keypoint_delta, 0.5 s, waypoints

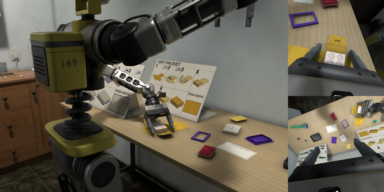R 306 -9 894, 0 100 0, -62 0 79, 110. L 80 441 1016, 30 68 -67, -91 0 -41, 90. Base. Camera 461, 0 27 96, 100 1 0

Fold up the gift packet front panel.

R500500501 L501480498477523515506518523 B500500500
